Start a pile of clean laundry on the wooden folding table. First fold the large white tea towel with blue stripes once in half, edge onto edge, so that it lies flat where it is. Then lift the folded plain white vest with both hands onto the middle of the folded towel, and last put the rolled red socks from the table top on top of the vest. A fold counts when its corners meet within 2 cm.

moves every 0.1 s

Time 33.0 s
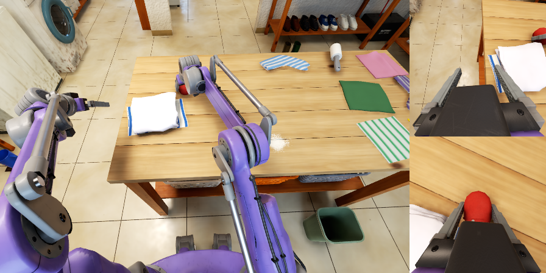C557 R472665429481586547593500538059e519593304 L393638375504575565599486509080e445556254

hold
hold
R500499500
R500490500
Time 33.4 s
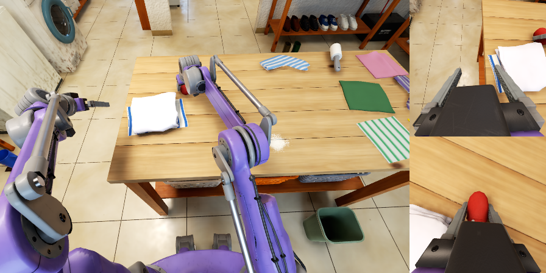C557 R472665429481586546593500538044e519593304 L393638375504575565599486509080e445556254

R500480500
R499474498
R497471496
R496469495500500500490
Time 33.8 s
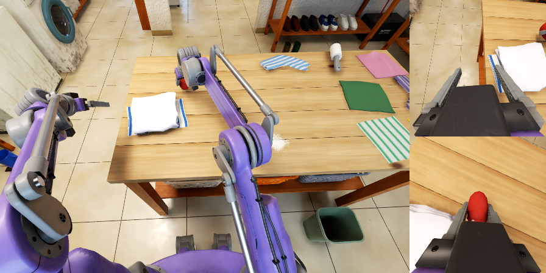C557 R472655429481587546593500538043e519591302 L393638375504575565599486509080e445556254

R495470494
R497481496
hold
hold
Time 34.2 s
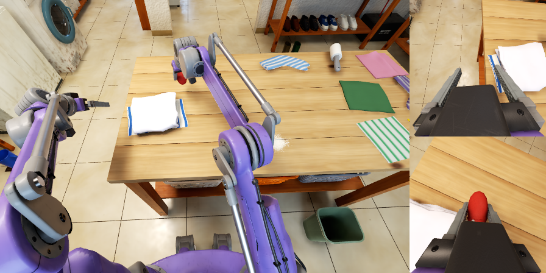C557 R470647427481587546593500538042e519589301 L393638375504575566599486509080e445556254

R500500500
hold
hold
hold
R488498484
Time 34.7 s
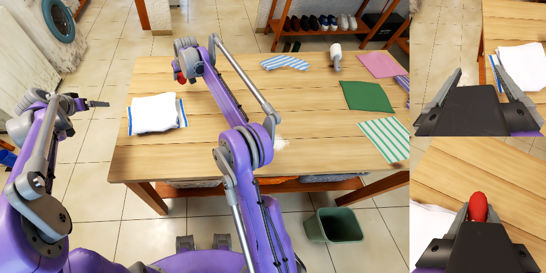C557 R470647427481586546593500538041e519589301 L393638375504575565599486509080e445556254

R476495467
R470492459
R470493460
R471495462
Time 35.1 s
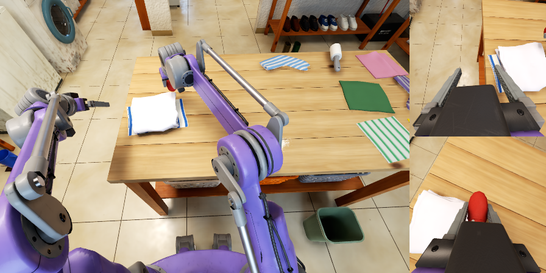C557 R459644412481586547593500538042e517578290 L393638375504575566599486509080e445556254

R472496462
R472501462
R474508465
R479516472
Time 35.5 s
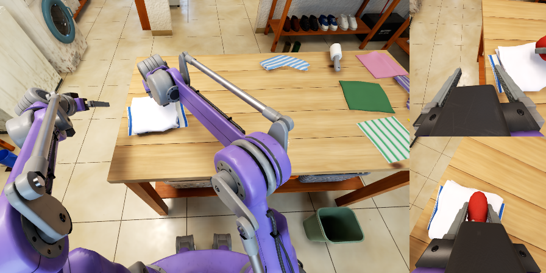C557 R447645396481586547593500538042e516571282 L393638375504575565599486509080e445556254

R485522479
R492522489
R497517497
R499510500
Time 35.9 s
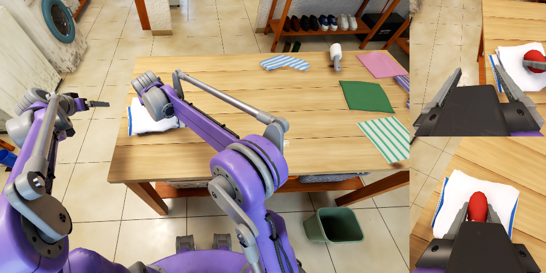C557 R442653390481586547593500538042e514572281 L393638375504575565599486509080e445556254

hold
hold
hold
R501500500500500500538
hold
